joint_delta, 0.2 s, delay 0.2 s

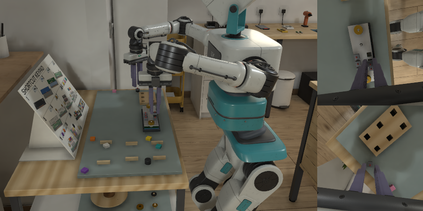R joints 102 69 -100 104 -86 90 -96, 435 -370 57, 0 0 -100, 76 64 0, 24. L joints 108 10 -102 103 -74 78 -1, 369 -18 71, 0 0 -100, -100 0 0, 15. Torso joints 329. Base. Camera 460 1183 653, -8 -90 -42, -100 8 1

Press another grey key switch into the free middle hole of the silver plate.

L496498497499496497501494
